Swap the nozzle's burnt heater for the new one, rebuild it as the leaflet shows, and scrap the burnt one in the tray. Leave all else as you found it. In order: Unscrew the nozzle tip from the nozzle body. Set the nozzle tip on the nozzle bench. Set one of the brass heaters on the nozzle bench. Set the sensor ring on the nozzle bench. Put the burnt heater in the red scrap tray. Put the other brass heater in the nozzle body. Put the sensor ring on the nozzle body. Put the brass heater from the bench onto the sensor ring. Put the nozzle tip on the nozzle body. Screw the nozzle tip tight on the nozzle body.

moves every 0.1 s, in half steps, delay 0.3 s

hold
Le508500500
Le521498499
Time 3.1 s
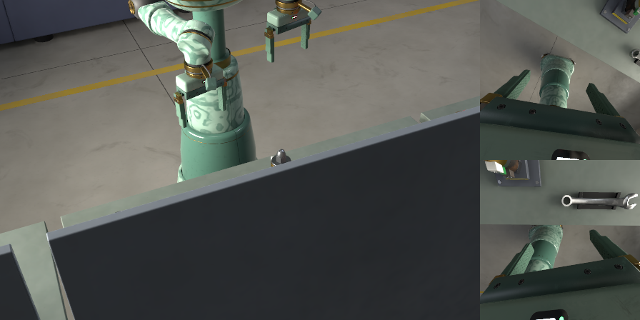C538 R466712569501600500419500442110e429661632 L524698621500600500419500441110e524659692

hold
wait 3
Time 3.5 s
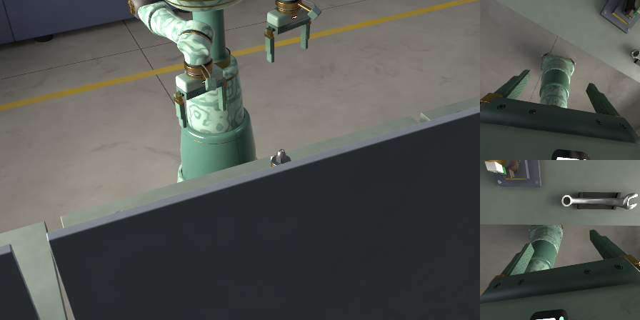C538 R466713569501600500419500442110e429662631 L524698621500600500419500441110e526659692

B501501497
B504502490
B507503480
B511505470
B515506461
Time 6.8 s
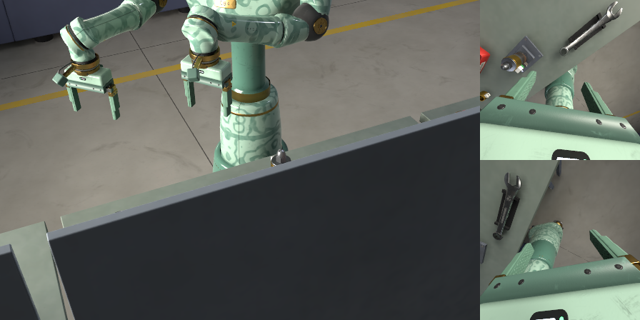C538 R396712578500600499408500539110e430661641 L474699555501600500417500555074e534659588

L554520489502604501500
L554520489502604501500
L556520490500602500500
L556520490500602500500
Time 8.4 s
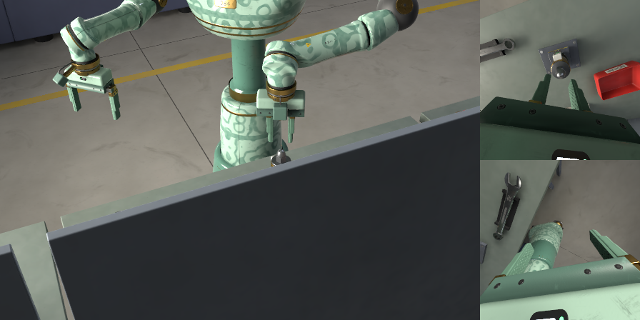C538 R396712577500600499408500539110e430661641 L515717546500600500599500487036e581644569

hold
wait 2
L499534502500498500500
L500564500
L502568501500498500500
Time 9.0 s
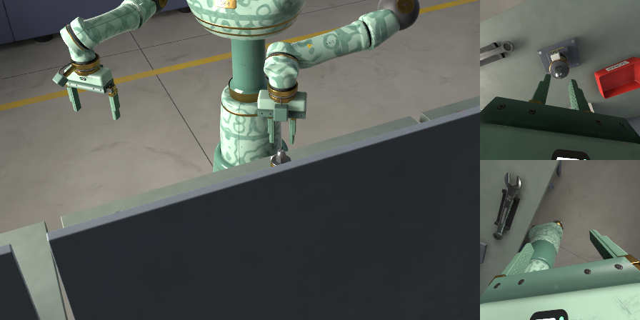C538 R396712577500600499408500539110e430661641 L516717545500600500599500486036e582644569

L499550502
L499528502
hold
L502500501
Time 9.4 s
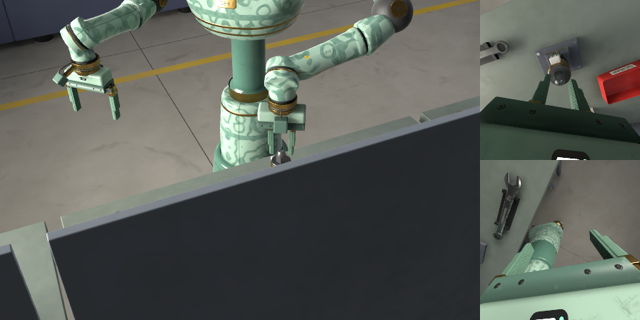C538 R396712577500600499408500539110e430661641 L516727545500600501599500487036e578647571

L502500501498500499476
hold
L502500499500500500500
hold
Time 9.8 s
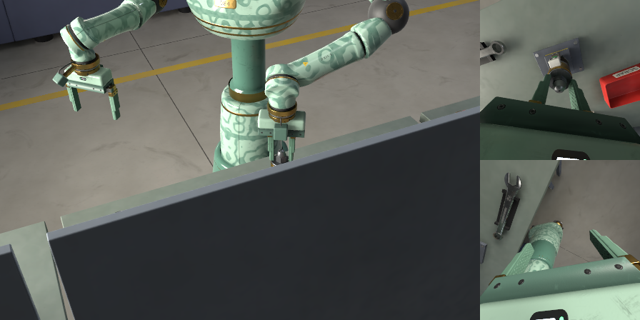C538 R396712577500600499408500539110e430661641 L516730546500600500599500487031e577648572

hold
hold
L502500499500456500500
L502498499500410500500
L502498499500388500500
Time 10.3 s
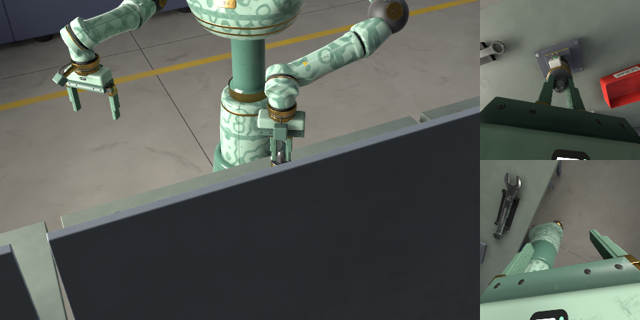C538 R396712577500600499408500539110e430661641 L515730546500600500599500487023e577648572

L502498499500388500500
L504498499500388500500e491522535
L504498499500388500500
L504498499500386500500
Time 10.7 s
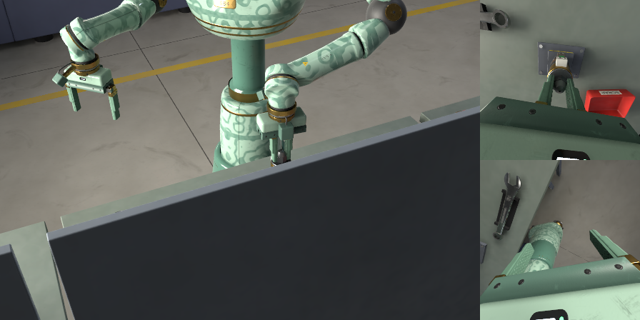C538 R396712577500600499408500539110e430661641 L515730546500600500593500536023e577650575

L504498499500386500500
L506498502500388500500
L506498502500388500500
L506498502502388501500
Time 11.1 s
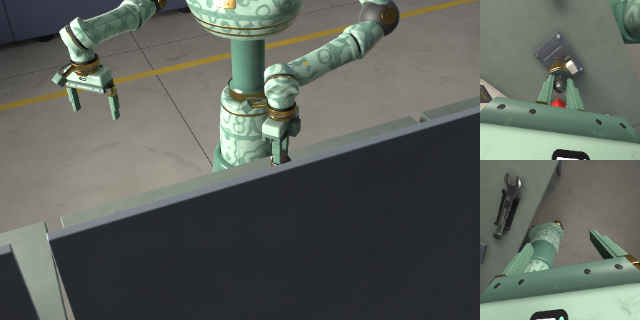C538 R395712577500600499408500539110e430661641 L515730545500600500538500592023e574654582

L506498502502386501500
L506498502500386500500
L505498503500388500500
L505498503500388500500
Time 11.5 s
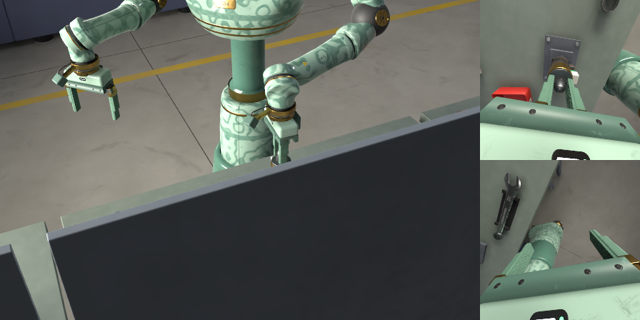C538 R395713577500600499408500539110e430661641 L515730545500600500460500592023e570658589

L505498503500388500500
L503498503500386500500
L503498503500386500500
L503498503500388500500
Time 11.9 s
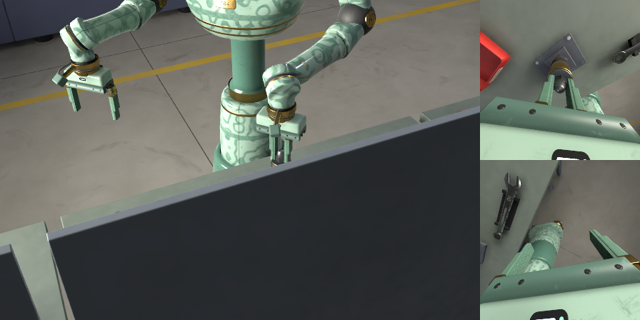C538 R396713577500600499408500539110e430661641 L515730545500600500403500525023e561662600

L503498503500388500500
L503498503500388500500e451500531
L503498503500394500500e473500518
L501498502500432500500
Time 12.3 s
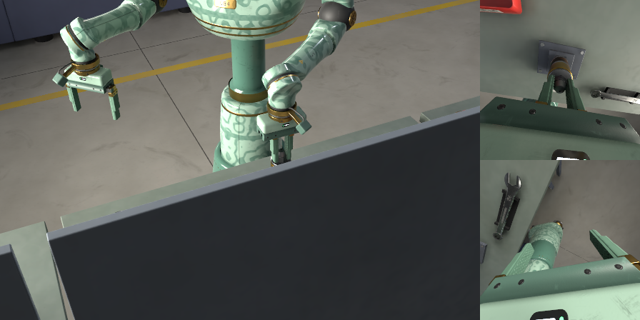C538 R396712577500600499408500539110e430661641 L516730545500600500415500448023e549663609

L501498502500472500500
hold
hold
L501498502500500500513
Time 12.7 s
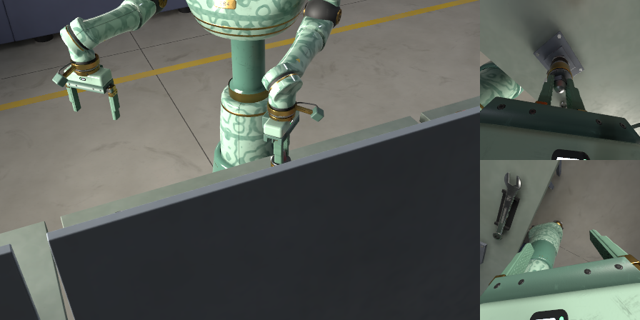C538 R396712577500600499408500539110e431662641 L516730545500600500459500409023e544663611

hold
hold
hold
L500500500500508500500e512500495
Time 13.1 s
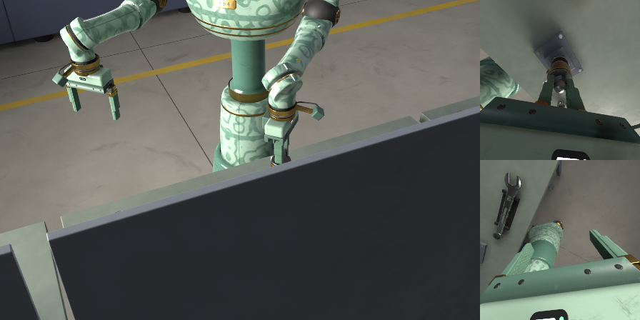C538 R396712577500600499408500539110e431662641 L516730545500600500460500408036e544663611

L498500499500544500500e533500484
L500500500500586500500
L502500501499606502500
L500500500501610502500
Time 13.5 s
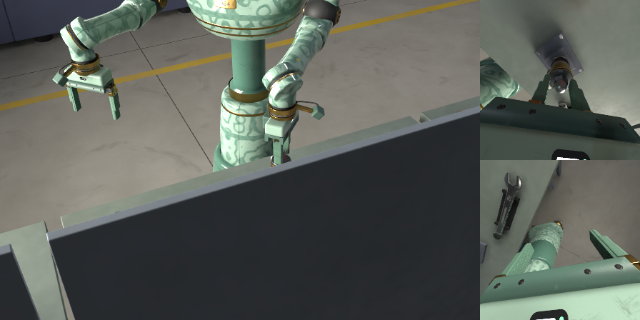C538 R396712577500600499408500539110e430661641 L516730546500600500455500411036e547663610

L500498500500612500500
L500498500500612500500
L500500500500610500500
L500500500502610501500
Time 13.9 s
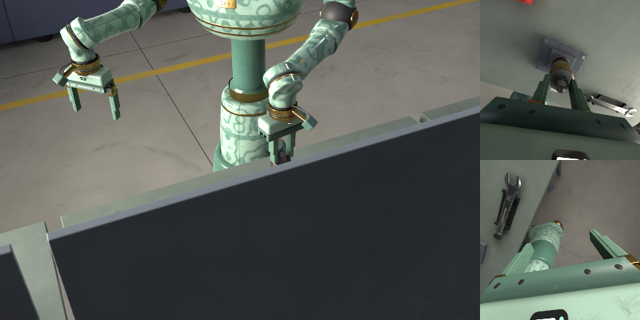C538 R396712577500600499408500539110e430661641 L516730545500600500410500456036e556663605

L500500500502610501500
L500500500500610500500
L499500502500610500500
L499498502500612500500
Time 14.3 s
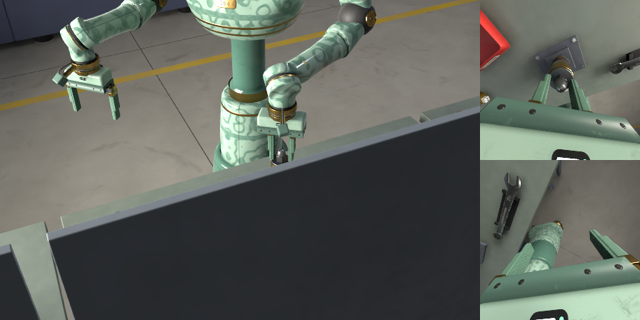C538 R396712577500600499408500539110e430661641 L516730545500600500406500535036e565661596

L500498500502612501500
L500498500502610501500
L500500500500610500500
L500500500499610502500
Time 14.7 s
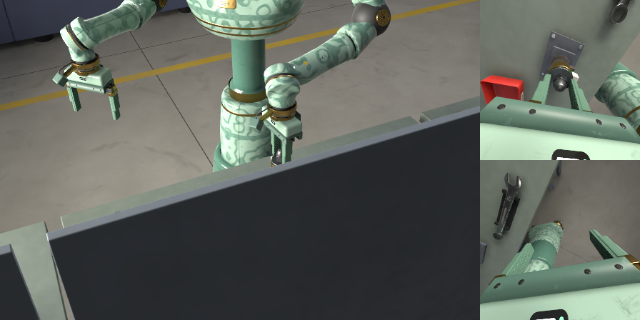C538 R396712577500600499408500539110e430661641 L516730546501600499460501592036e572657587

L500498500501610502500
L502498501500612500500
L500500500500612500500
L499500502500610500500
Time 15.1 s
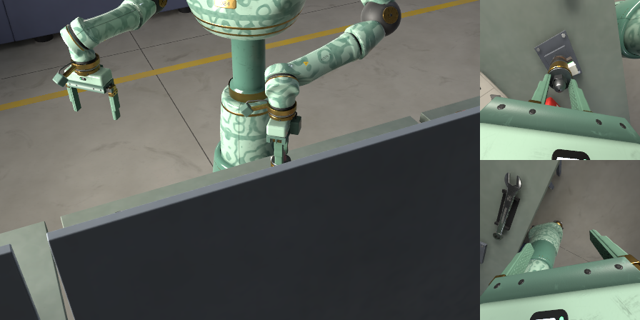C538 R396712577500600499408500539110e430661641 L516730545500600500539500592036e575653579

L500498500500610500500
L500498500500612500500
L500500500500612500500
L499500502500610500500
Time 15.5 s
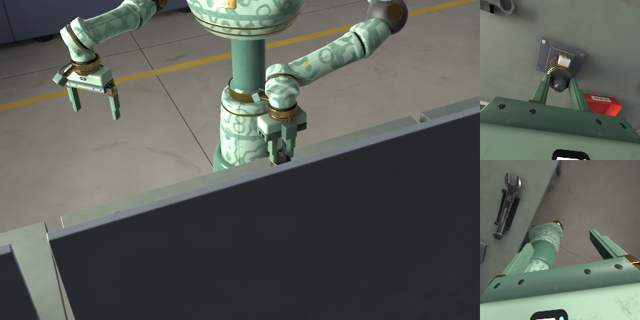C538 R396712577500600499408500539110e430661641 L516730546500600500596500527036e577647571

L499498502500610500500
L500498500500604500500e502488484
L500498500500566500500
L500500500502526501500
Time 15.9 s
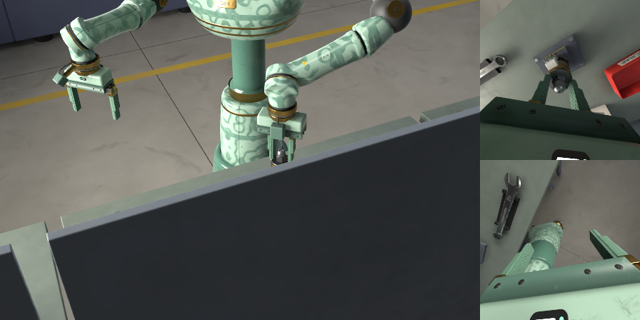C538 R396712577500600499408500539110e430661641 L516730546500600500586500449036e577644566

hold
L500500500500500500475
hold
hold
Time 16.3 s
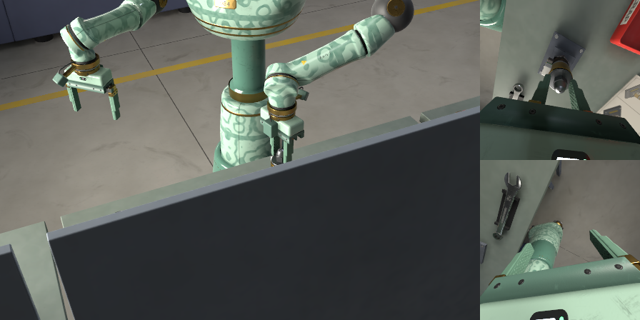C538 R396712577500600499408500539110e430662641 L516730545500600500559500419036e577643565

hold
L500498500500492500500
L500498500500454500500
L500498500500414500500
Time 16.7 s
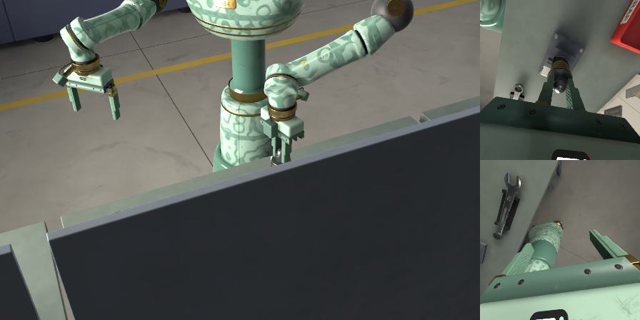C538 R396712577500600499408500539110e430662641 L516730545500600500559500419023e577643565

L500498500500394500500
L502498501500390500500
L502498501500388500500
L502498501500388500500
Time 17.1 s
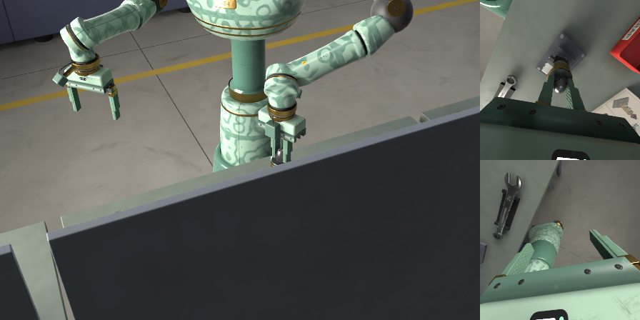C538 R396712577500600499408500539110e430662641 L516730545500600500581500441023e577644566

L502498501500388500500e498520531
L502498499500388500500
L504498499500388500500
L504498499500390500500
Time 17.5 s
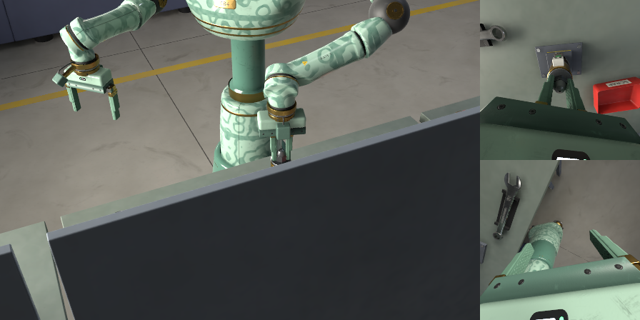C538 R396712577500600499408500539110e430662641 L515730546500600500598500518023e577647571

L504498499500390500500
L504498501500388500500
L504498501500388500500
L506498502500390500500
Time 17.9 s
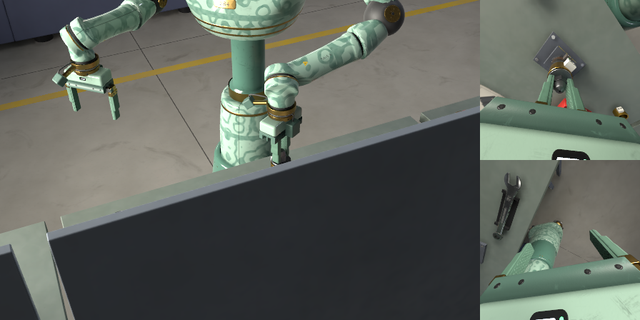C538 R395712577500600499408500539110e431662641 L515730545500600500555500583023e576652577

L506498502500390500500
L506498502500388500500e478520544
L505498503500388500500
L505498503500388500500
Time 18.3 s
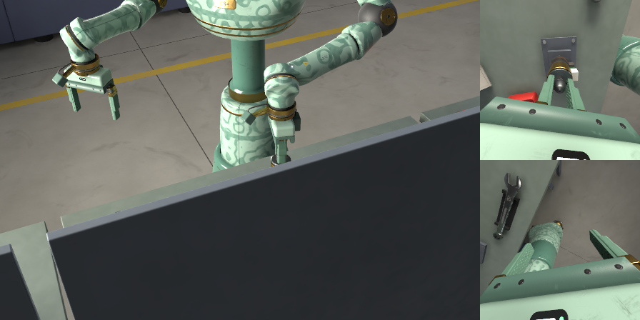C538 R396713577500600499408500539110e431662641 L515730545500600500478500598023e574655584

L505498503500390500500
L503498503500390500500
L503498503500390500500
L503498503500388500500
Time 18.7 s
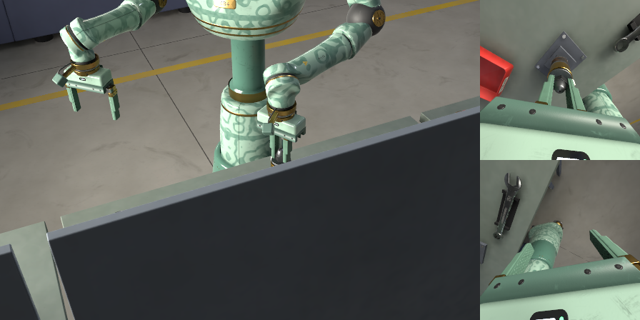C538 R396713577500600499408500539110e430661641 L515730545500600500414500552023e568659593

L503498503500388500500
L503498503500390500500
L503498503500390500500e445504537
L501498502500396500500
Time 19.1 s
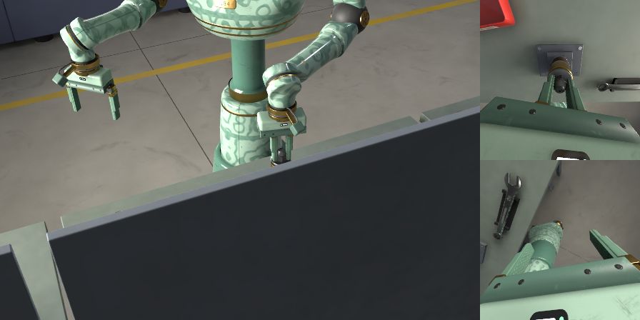C538 R396712577500600499408500539110e430661641 L515730545500600500406500465023e556663604

L501498502500434500500
L501498502500474500500
hold
hold
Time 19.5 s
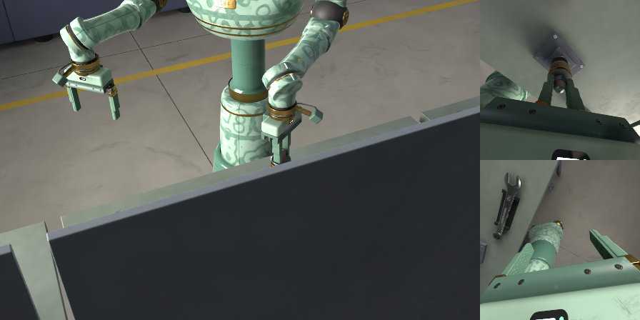C538 R396712577500600499408500539110e430661641 L516729545500600500456500410023e546663610

L501498502500502500513
hold
hold
hold
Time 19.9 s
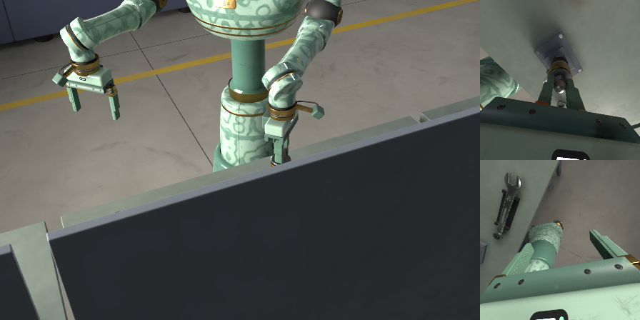C538 R396712577500600499408500539110e430661641 L516729545500600500461500408023e546663611

L498500499500508500500
L498500499500544500500
L500498500500586500500e553500472
L500498500500608500500
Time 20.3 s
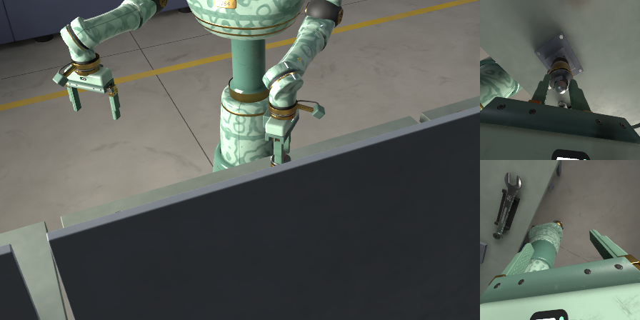C538 R396712577500600499408500539110e430661641 L516729546500600500460500408036e546663611

L502500501501612502500
L500500500501610502500
L500500500500610500500
L498500499500610500500
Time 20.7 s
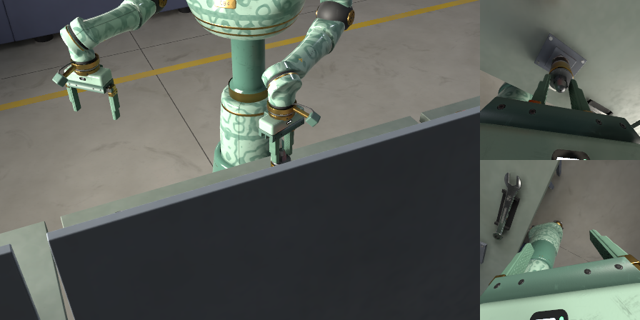C538 R396712577500600499408500539110e430661641 L516729545501600499415500448036e557663604

L499500502502612501500
L500498500502612501500
L502500501500610500500
L500500500499610502500
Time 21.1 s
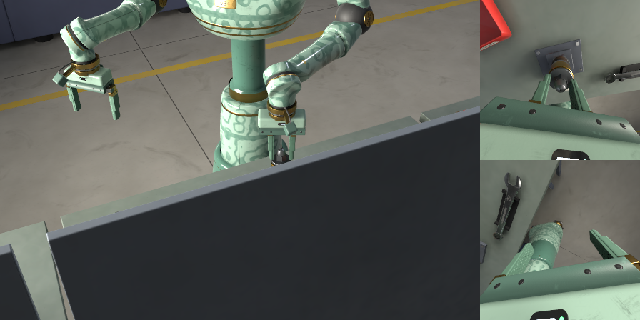C538 R396712577500600499408500539110e430661641 L516729545500600499401501515036e564661598

L499498502500610500500
L499498502500610500500
L500500500502610501500
L502500501502612501500
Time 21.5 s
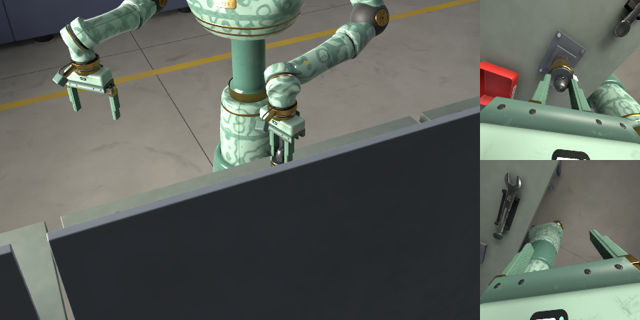C538 R396712577500600499408500539110e430661641 L516729545500600500451500587036e573656587

L502498501500612500500
L500498500500610500500
L500500500500610500500
L500500500500612500500
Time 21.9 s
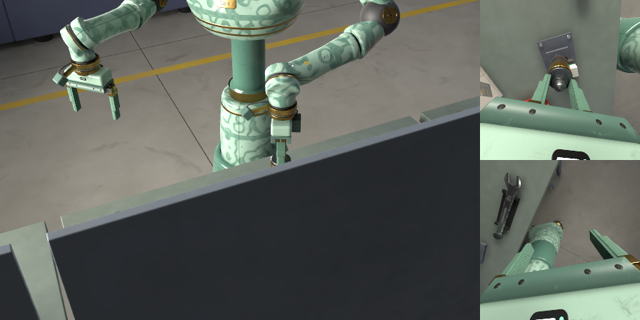C538 R396712577500600499408500539110e430661641 L516729546500600500519500598036e575653580

L500498500499612502500
L500498500500610500500
L500500500500610500500
L500500500500610500500
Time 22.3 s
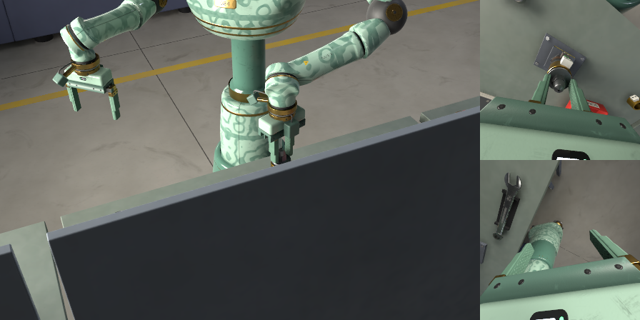C538 R396712577500600499408500539110e430661641 L516729545500600500589500545036e578648572

L499498502500612500500
L499498502500612500500e500488484
L500500500502604501500
L500500500502566501500
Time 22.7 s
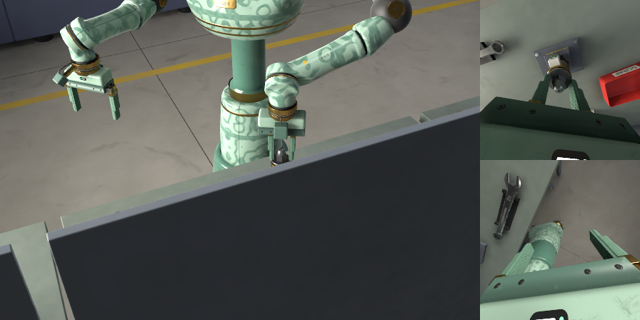C538 R396712577500600499408500539110e430661641 L516729545500600500594500467036e578644567

hold
hold
L500498500500500500475
hold
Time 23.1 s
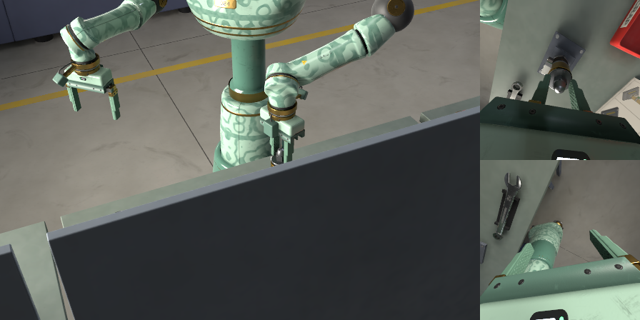C538 R396712577500600499408500539110e430661641 L516729545500600500559500419036e578643565

hold
hold
L500500500500492500500
L500500500500454500500
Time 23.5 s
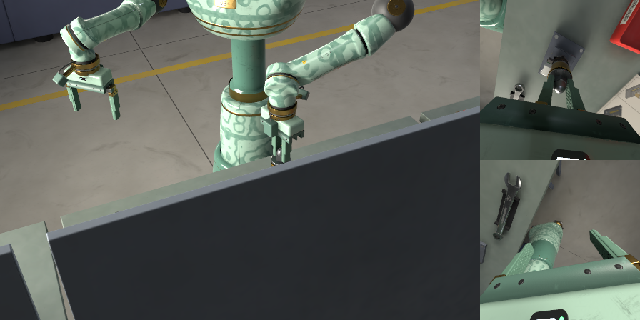C538 R396712577500600499408500539110e430661641 L516729545500600500559500419023e578643565

L500500500500414500500
L500500500500394500500
L500500500500390500500
L502500501500388500500
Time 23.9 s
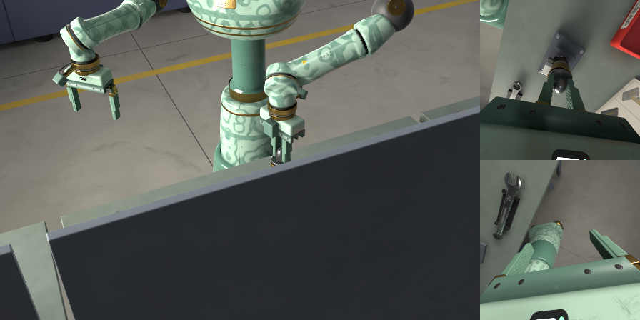C538 R396712577500600499408500539110e430661641 L516729545500600500569500428023e578643565

L502500499500388500500
L502500499500388500500
L502500499500388500500e496520530
L504500499500388500500
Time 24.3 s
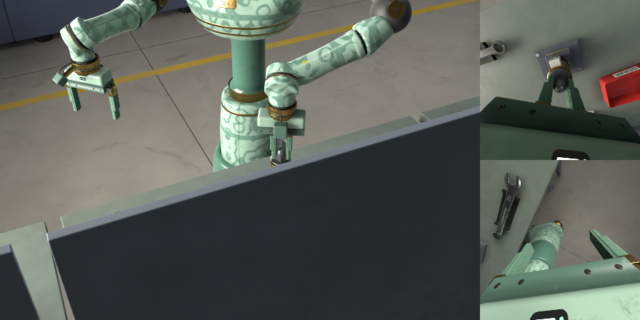C538 R396712577500600499408500539110e430661641 L515729546500600500600500497023e578646569

L504498499500390500500
L504498499500390500500
L504498499500388500500
L506498502500388500500
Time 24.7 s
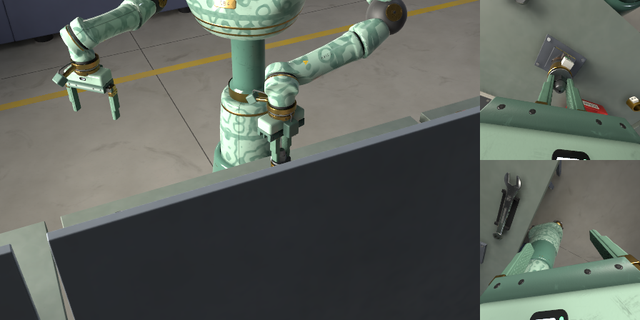C538 R396712577500600499408500539110e430662641 L515729545500600500563500577023e576651577

L506498502500388500500
L506498502502390501500
L506498502502390501500e479522542
L505498503500390500500
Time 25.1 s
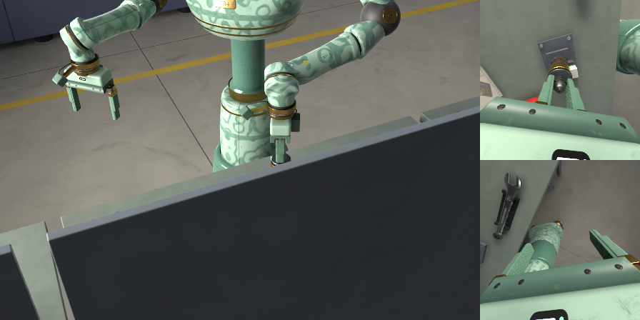C538 R396713577500600499408500539110e430662641 L515729545500600500488500599023e574655583

L505498503502388501500
L505498503502388501500
L505498503502388501500
L503498503502390501500
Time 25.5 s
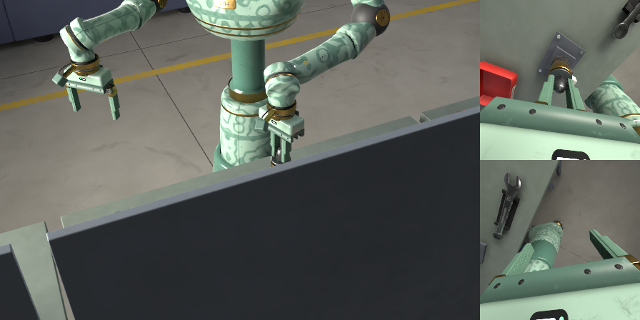C538 R396713577500600499408500539110e430662641 L515729545500600499427500568023e570658590

L503498505502390501500
L503498505502388501500
L503498505502388501500
L501498502502390501500e445504537
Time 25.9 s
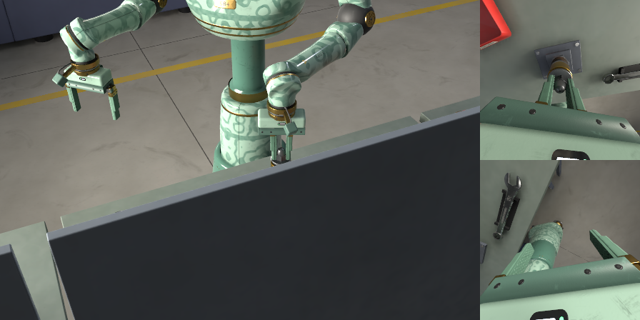C538 R396712577500600499408500539110e431662641 L515729545500600499401500485023e560662601

L501498502502396501500
L501498502502434501500
L501498502500474500500
hold
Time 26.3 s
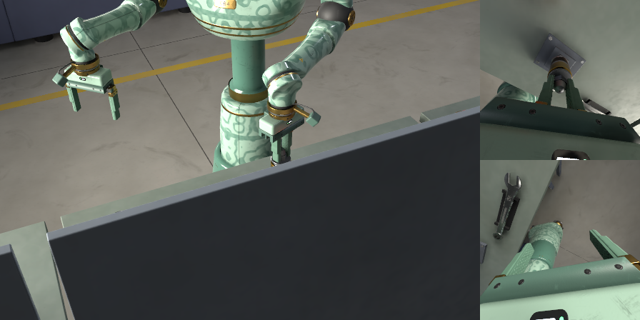C538 R396712577500600499408500539110e431662641 L516729545500600500435500424023e552664607

hold
L501498502500502500513
hold
hold
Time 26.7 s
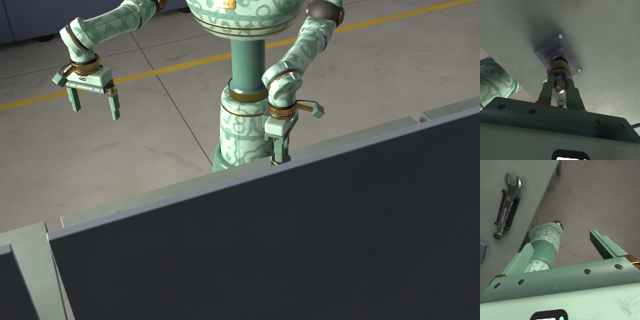C538 R396713577500600499408500539110e430662641 L516729545500600500461500408023e547664610

hold
L498500499500508500500
L498500499500544500500
L498500499499586502500e551498470
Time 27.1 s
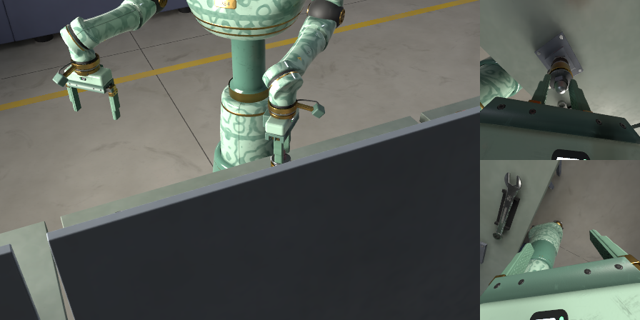C538 R396712577500600499408500539110e430662641 L516729546500600500460500408036e547664610

L500498500499608502500
L502500501502612501500
L502500501502612501500
L500500500500610500500
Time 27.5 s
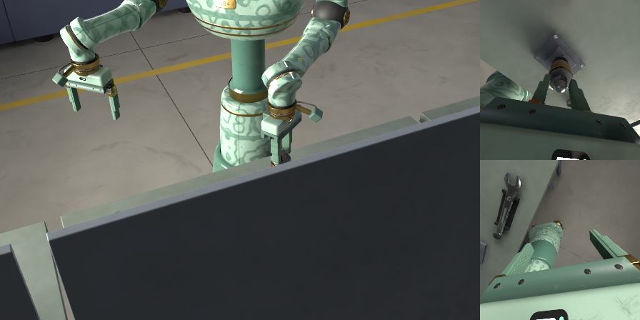C538 R396712577500600499408500539110e430661641 L516729545500600499434500425036e552663608

L500498500500610500500
L499500502500610500500
L500500500500610500500
L500500500502610501500
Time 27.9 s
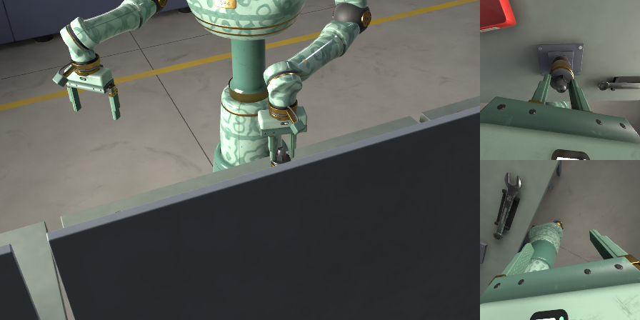C538 R396712577500600499408500539110e430661641 L516729545500600499400500506036e565661597

L500498500502612501500
L500498500500612500500
L500498500499610502500
L499500502502610501500
